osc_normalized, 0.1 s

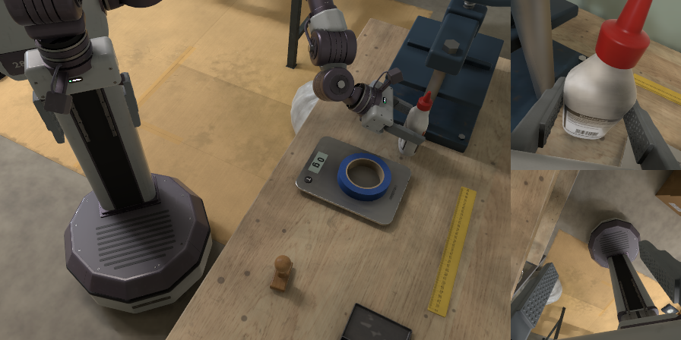R 439 86 323, 0 0 -100, 0 -100 0, 104. L 411 729 77, 41 81 -42, 89 -45 -1, 64. Camera 966 178 854, -57 17 -80, 29 96 0

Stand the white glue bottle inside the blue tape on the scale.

[0.000, 0.000, 0.000, 0.000, 0.000, 0.000, -1.00, 0.008, -0.018, 0.071, 0.000, 0.000, 0.000, -0.09]
